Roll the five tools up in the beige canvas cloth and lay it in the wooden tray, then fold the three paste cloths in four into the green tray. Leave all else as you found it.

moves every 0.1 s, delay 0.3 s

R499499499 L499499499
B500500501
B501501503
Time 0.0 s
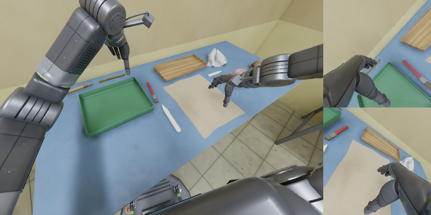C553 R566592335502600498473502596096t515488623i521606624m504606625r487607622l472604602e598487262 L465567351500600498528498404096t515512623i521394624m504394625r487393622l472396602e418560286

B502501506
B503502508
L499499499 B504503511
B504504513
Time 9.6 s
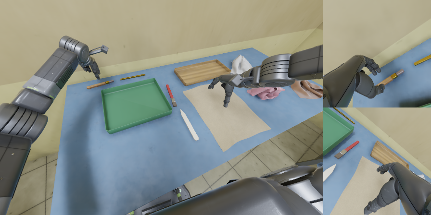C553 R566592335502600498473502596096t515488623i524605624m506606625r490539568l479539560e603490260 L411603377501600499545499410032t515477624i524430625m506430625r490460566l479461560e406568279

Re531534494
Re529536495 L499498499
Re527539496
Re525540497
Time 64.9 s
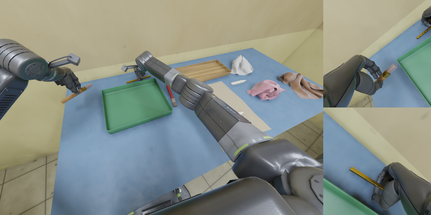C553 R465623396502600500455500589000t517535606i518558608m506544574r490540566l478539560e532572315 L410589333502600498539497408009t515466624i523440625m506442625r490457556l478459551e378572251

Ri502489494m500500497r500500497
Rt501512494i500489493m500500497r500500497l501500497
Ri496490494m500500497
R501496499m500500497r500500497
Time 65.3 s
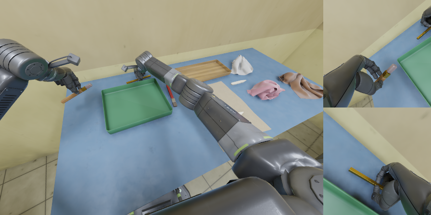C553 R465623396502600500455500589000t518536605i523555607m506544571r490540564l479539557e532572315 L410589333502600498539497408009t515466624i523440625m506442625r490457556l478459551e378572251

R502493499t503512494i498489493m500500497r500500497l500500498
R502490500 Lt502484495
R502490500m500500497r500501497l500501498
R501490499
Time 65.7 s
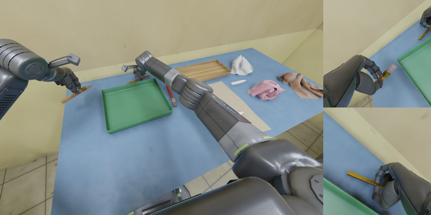C553 R465623396502600500455501589000t517537606i522555608m506544568r490540561l479539555e532572315 L410589333502600498539497408009t515466624i523440625m506442625r490457556l478459551e378572251

R500491498
R501490499m500501498r500501499l500501499
R501491499e501494502
Re501495502
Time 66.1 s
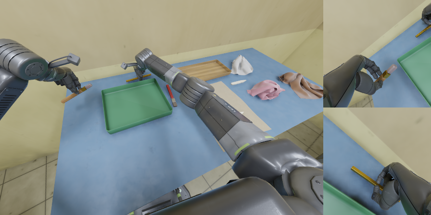C553 R465619396502600501455500589000t518536606i518556608m507544564r490540558l479540552e533571316 L410589333502600498539497408009t515466624i523440625m506442625r490457556l478459551e378572251

Rr500501499l500501499
R501497499
hold
Rr499502499
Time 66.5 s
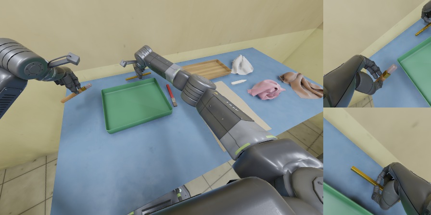C553 R465617396502600500455500589000t518536606i519556608m506545563r490541557l478541552e533569316 L410589333502600498539497408009t515466624i523440625m506442625r490457556l478459551e378572251

hold
R502498499
R502493499
R503486499
R503477499
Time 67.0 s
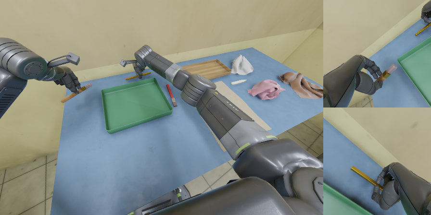C553 R465617396502600500455500589000t518536606i519556608m506545563r490543556l478542551e533569317 L410589333502600498539497408009t515466624i523440625m506442625r490457556l478459551e378572251

R505473499
R508473498
R513478497
R519486494
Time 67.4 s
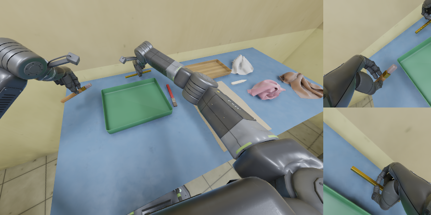C553 R466611396502600500455500589000t518536606i519556608m506545563r490543556l478542551e534567317 L410589333502600498539497408009t515466624i523440625m506442625r490457556l478459551e378572251

R524492491
R528496490500501500500
R529496490
R529497490
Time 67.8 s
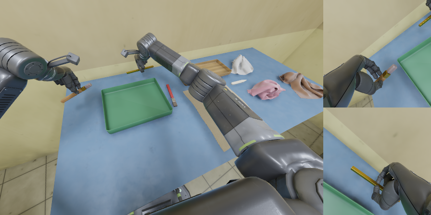C553 R472604394502600501455500589000t518536606i519556608m506545563r490543556l478542551e544566319 L410589333502600498539497408009t515466624i523440625m506442625r490457556l478459551e378572251

R528498489e531503498
R528499489499501500500e529502497
R528498490e529502496
R528499490
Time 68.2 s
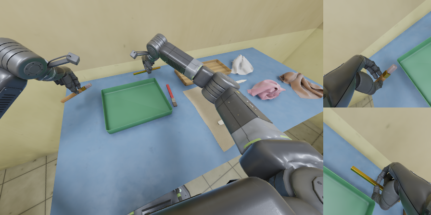C553 R483603390502600501455500590000t518536606i519556608m506545563r490543556l478542551e557569319 L410589333502600498539497408009t515466624i523440625m506442625r490457556l478459551e378572251

R527499489
R527498489500501500500
R527498488
R527499488
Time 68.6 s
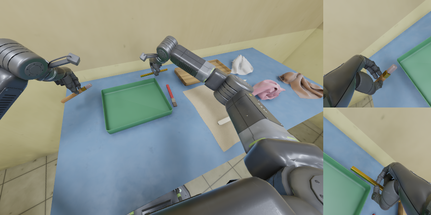C553 R494603387502600501456500590000t518536606i519556608m506545563r490543556l478542551e568570317 L410589333502600498539497408009t515466624i523440625m506442625r490457556l478459551e378572251

R527498489
R528498489500501500500
R527498487
R526499485
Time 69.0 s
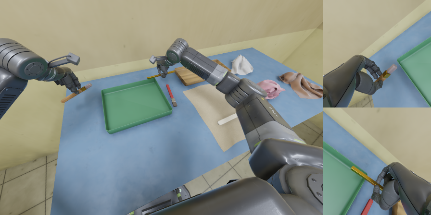C553 R504603382502600501457500590000t518536606i519556608m506545563r490543556l478542551e579571314 L410589333502600498539497408009t515466624i523440625m506442625r490457556l478459551e378572251

R526499484499500500500
R526500484
R525500485499501500500e524496487
R525501485e524495486
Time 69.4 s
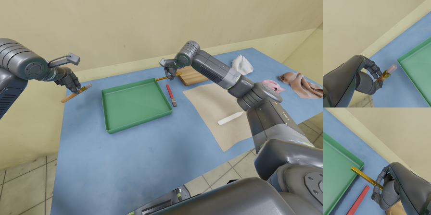C553 R514603377501600501458500591000t518536606i519556608m506545563r490543556l478542551e590572309 L410589333502600498539497408009t515466624i523440625m506442625r490457556l478459551e378572251

R525500486
R525501486
R524501485
R524501484500501500500
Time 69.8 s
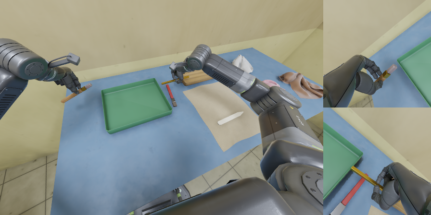C553 R524604372501600500459500591000t518536606i519556608m506545563r490543556l478542551e599570303 L409589333502600498539497408009t515466624i523440625m506442625r490457556l478459551e378572251

R525499484
R525500484
R525500483
R525501483
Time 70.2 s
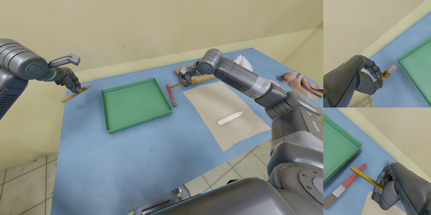C553 R534605366501600501460500592000t518536606i519556608m506545563r490543556l478542551e608569296 L409589333502600498539497408009t515466624i523440625m506442625r490457556l478459551e377572251

R525500484
R525500484499501499500
R525500484
R525501484
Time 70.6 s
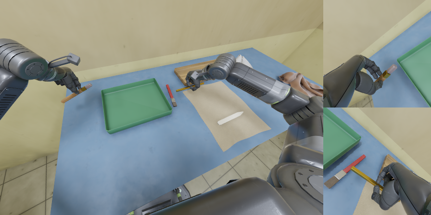C553 R544606360501600500460500592000t518536606i519556608m506545563r490543556l478542551e617565287 L409589333502600498539497408009t515466624i523440625m506442625r490457556l478459551e377572251

R524501484
R524501484
R525500484500501500500
R525500485
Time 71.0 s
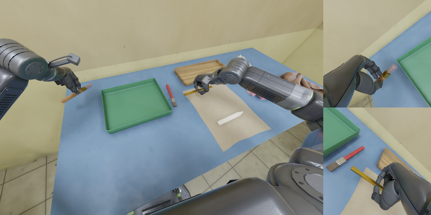C553 R554607354502600500460501592000t518536606i519556608m506545563r490543556l478542551e624560278 L409589333501600498539497408009t515466624i523440625m506442625r490457556l478459551e377572251

R525499485
R525500485499500500500
R524500484499501500500
R524501483
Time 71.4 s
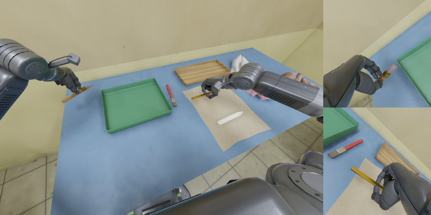C553 R564607348502600500461501592000t518536606i519556608m506545563r490543556l478542551e629553268 L409589333501600498539497408009t515466624i523440625m506442625r490457556l478459551e377572251

R524501483
R524501483
R524500484
R524500483500501500500e502483475
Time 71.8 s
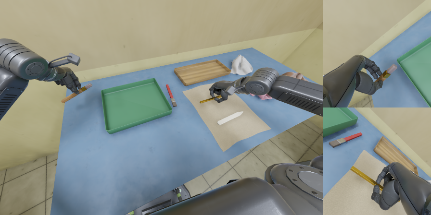C553 R573608342502600499462502593000t518536606i519556608m506545563r490543556l478542551e632544258 L409589333501600498539497408009t515466624i523440625m506442625r490457556l478459551e377572251

R524502483
R521505481
R519507481
R515507482
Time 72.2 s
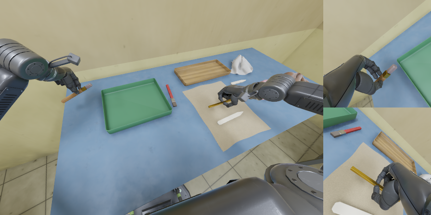C553 R583609336502600499463501593000t518536606i519556608m506545563r490543556l478542551e632537248 L409589333501600498539497408009t515466624i523440625m506442625r490457556l478459551e377572252

R513507484
R509505488
R507503492
R503500496
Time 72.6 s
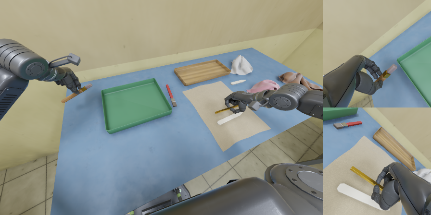C553 R590612329502600499463502593000t518536606i519556608m506545563r490543556l478542551e632531242 L409589334501600498539497408009t515466624i523440625m506442625r490457556l478459551e377572252

hold
hold
hold
hold
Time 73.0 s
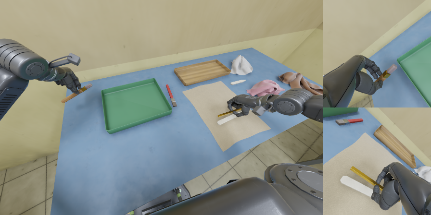C553 R592614327502600499463502593000t518536606i519556608m506545563r490543556l478542551e631530240 L409589333501600498539497408009t515466624i523440625m506442625r490457556l478459551e377572252

hold
R497499500
hold
Rt502511494i503488491
R499498499
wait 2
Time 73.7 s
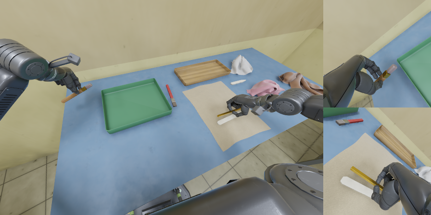C553 R591614327502600499463502593000t518536606i519556608m506545563r490543556l478542551e631530241 L409589333501600498539497408009t515466624i523440625m506442625r490457556l478459551e377572252

R499503500500497500500
R499507500499495499500
R499510501498493499500
R498510501499493499500
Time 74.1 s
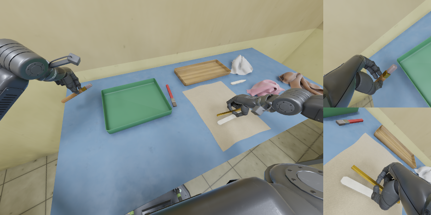C553 R591614327502600499462502592000t519536606i519555608m506545563r490543556l478542551e631530241 L409589334501600498539498408009t515466624i523440625m506442625r490457556l478459551e377572252

R498510501499493499500
R498509500499494499500
R499505500499496500500
hold
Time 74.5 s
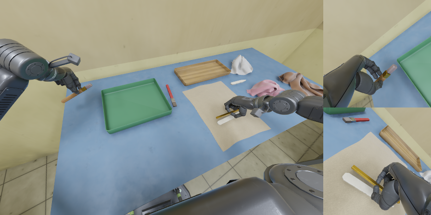C553 R591618328503600498454504589000t519536606i519555608m506545563r490543556l478542551e632532243 L409589333501600498539497408009t515466624i523440625m506442625r490457556l478459551e377572252

hold
hold
Rt500506497i501493496
Rt499500500i500499500
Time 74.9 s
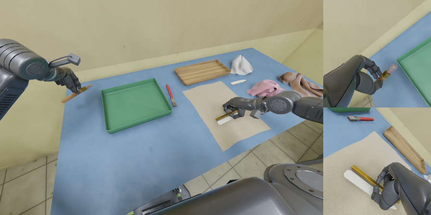C553 R590620328504600496450505587000t519536606i519555608m506545563r490543556l478542551e632534245 L409589333501600498539497408009t515466624i523440625m506442625r490457556l478459551e377572252

Rt500499500i500501500
Rt501498500i500502500
Rt501498500i500503499
Rt500495501i499507499m500499503r500499502l500499501
Rt499495500i499507500m500499507r501496503l501497503
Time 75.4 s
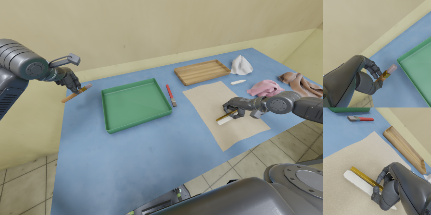C553 R590620328504600497450505587001t518534606i519556608m506545563r490543556l478542551e632534245 L409589333501600498539497408009t515466624i523440625m506442625r490457556l478459551e377572252

Rm500498507r500499505l500499504
Rm500499507r500499503l500499503
Ri500501500m500500505r500501505l500501504
Rr500499505l501499504
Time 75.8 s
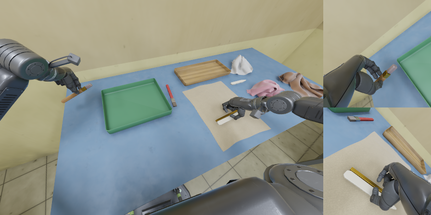C553 R590620328504600497450505587009t518529607i518564608m506543569r490540559l478540553e632534245 L409589334501600498539497408009t515466624i523440625m506442625r490457556l478459551e377572252

Rr500499505l501499504
Rr500500502
Rr500500501
Rm500500501
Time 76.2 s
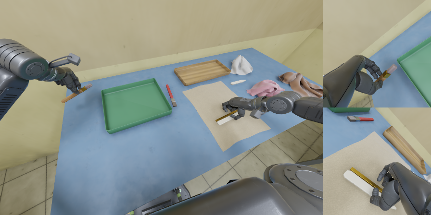C553 R590620328504600497450505587010t518529606i518565608m507543574r490540565l479539558e632534245 L409589334501600498539497408009t515466624i523440625m506442625r490457556l478459551e377572252

R499497499
R500488500
R500478500
R500471499
R499471498
R499480499
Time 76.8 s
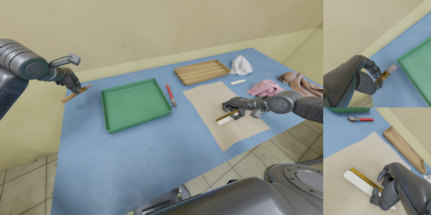C553 R591618328504600497450505587010t518529606i518565608m507543574r490540566l479539559e632533244 L409589333501600498539497408009t515466624i523440625m506442625r490457556l478459551e377572252

hold
hold
hold
hold
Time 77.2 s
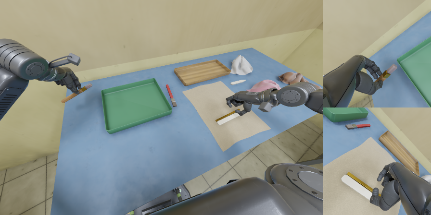C553 R591609328504600497450505587010t518529606i518565608m507543574r490540566l479539559e631531241 L409589334501600498539498408009t515466624i523440625m506442625r490457556l478459551e377572252

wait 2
R498499499 B500498500
R496499499 B499496500
R495499499 B499495501
R495499498 B499494501
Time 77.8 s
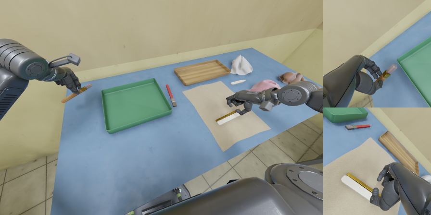C553 R591609328504600497450505587010t518529606i518565608m507543574r490540566l479539559e632531241 L409589334501600498539497408009t515466624i523440625m506442625r490457556l478459551e378572252

R493499498 B499493501
R491499498 B499491501
R490499498 B498490501
R489499497 B498489501
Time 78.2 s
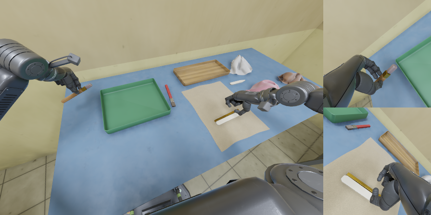C553 R589609327504600496450505587010t518529606i518565608m507543574r490540566l479539559e631531241 L409589334501600498539497408009t515466624i523440625m506442625r490457556l478459551e377572252

R488499497500501500500 B498488501
R487498496 B498487502
R487499497 B498486502
R486499497 B498485502
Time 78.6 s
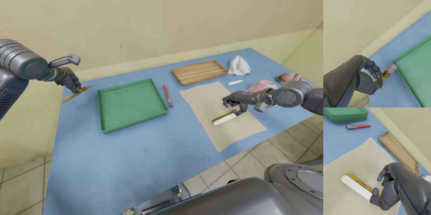C553 R584609327504600497451505587010t518529606i518565608m507543574r490540566l479539559e631531243 L409589334501600498539498408009t515466624i523440625m506442625r490457556l478459551e377572252

R485499496 B497484502
R484499496 B497484502
R484499496 B497483502
R483499497500501500500 B497483502
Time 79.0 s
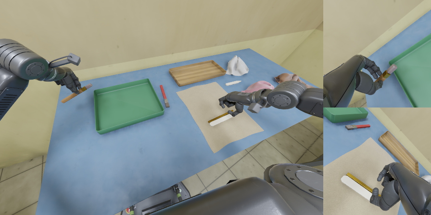C553 R579609326504600496451505587010t518529606i518565608m507543574r490540566l479539559e632531244 L409589333501600498539497408009t515466624i523440625m506442625r490457556l478459551e378572252

R483499497 B497482502
R484499496 B497483502
R483498496 Lt502484494i499511496m500506497 B497482502
R483499496 B497482502
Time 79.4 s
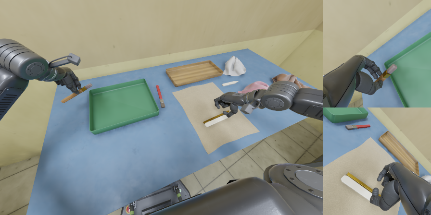C553 R573609324504600496452505588010t518529606i518565608m507543574r490540566l479539559e632533247 L409589334501600498539497408009t515466624i523440625m506442625r490457556l478459551e377572252

R482499496 B497482502
R484499496500501500500 B497483502
R484499497 B498483502
R484498497 B498483502
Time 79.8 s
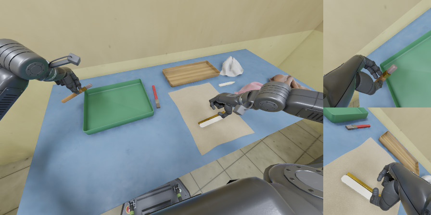C553 R566609323504600496452505588010t518529606i518565608m507543574r490540566l479539559e632536250 L409589334501600498539497408009t515465624i524440625m506442625r490457556l478459551e377572252

R484499497 B497484502
R485499496 B497485502
R486499496 B498486502
R486499497 B498486501
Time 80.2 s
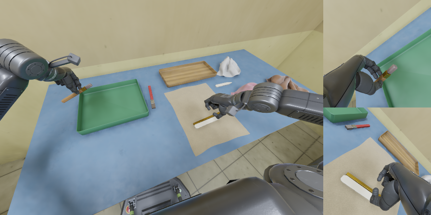C553 R560609322504600496453505588010t518529606i518565608m507543574r490540566l479539559e632540254 L409589333501600498539497408009t515465624i524440625m506442625r490457556l478459551e377572251

R487499498500501499500 B498487501
R488499498 B498488501
R490499497 B498489502
R490499497 B498490501
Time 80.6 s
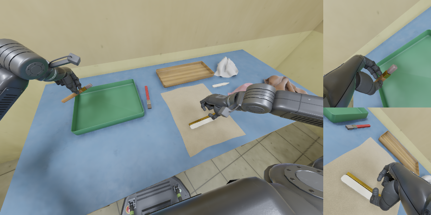C553 R555609321504600496453505588010t518529606i518565608m507543574r490540566l479539559e632544258 L409589333501600498539497408009t515465624i524440625m506442625r490457556l478459551e377572252

R492498497 B499492501
R493499498 B499494501
R494499499 B499494501
R495499499 B499495500
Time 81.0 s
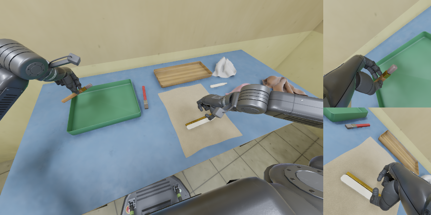C553 R551609321504600496454505588010t518529606i518565608m507543574r490540566l479539559e630546261 L409589333501600498539497408009t515465624i524440625m506442625r490457556l478459551e377572252

Lt503484494
R498499498
hold
hold
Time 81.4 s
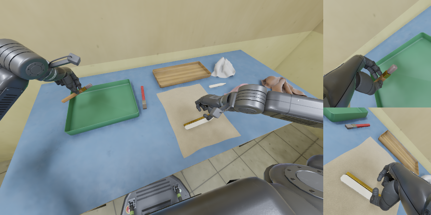C553 R549609320504600496454505588010t518529606i518565608m507543574r490540566l479539559e630548263 L409589333501600498539497408009t515465624i524440625m506442625r490457556l478459551e377572252

hold
hold
R500498499 L500498499
R500493499e500495499 L500492499e504500501
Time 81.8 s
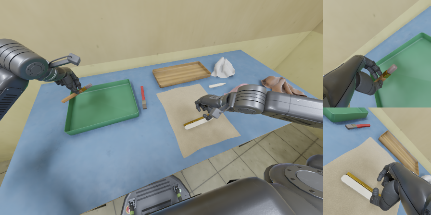C553 R549609320504600496454505588010t518529606i518565608m507543574r490540566l479539559e631549263 L409589333501600498539497408009t515465623i524440625m506442625r490457556l478459551e378572252

R500484499501500500500e500488498 L500483498501500500500e508496501
R500476499e501481498 L500475498e510490500
R500471498e500480498 L500470498e511485501
R500472499e500481499 L500471499e511483501
R499473500e500482499 L500475499e509482500
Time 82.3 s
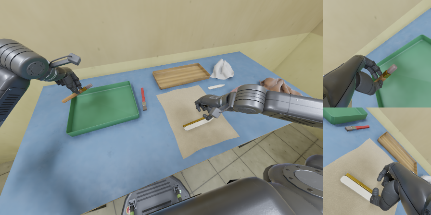C552 R549608322504600497454505588010t518529606i518565608m507543574r490540566l479539559e630549265 L409588335501600499539498408009t515465623i524440625m506442625r490457556l478459551e379575254

R499476499e500482499 L499477499e508482499
R499477499e500482499 L499477500t504484495e508482500
R499478500e500483499 L499479500e508483500
R500480500e500485500 L500481499e508485499
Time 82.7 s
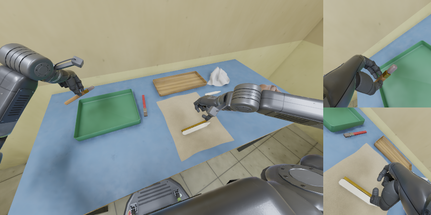C550 R547609327504600497453505588010t518529606i518565608m507543574r490540566l479539559e629553269 L407588340501600499539498408009t515465623i524440625m506442625r490457556l478459551e381579259

R500482499e500485499 L500482499e509487500
R500487499e499487500 L499487500e510490499
R499493500500500500500 L499494500499500500500e508497500
Le505501501
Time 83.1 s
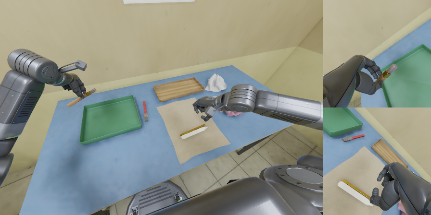C548 R546610330504600497453505588010t518529606i518565608m507543574r490540566l479539559e628556272 L407590343502600499539498408009t516466624i524440625m506442625r490457556l478459551e383582262

hold
L499498500
R500497499500500500500
R500498499
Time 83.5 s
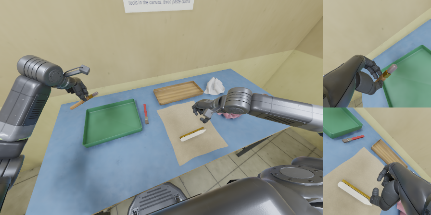C548 R546613332504600496453505588010t518529606i518565608m507543574r490540566l479539559e627558274 L406593345502600497539497408009t516466624i524440625m506442625r490457556l478459551e386585263

B500497500
B499490501
B499480503
B498469504
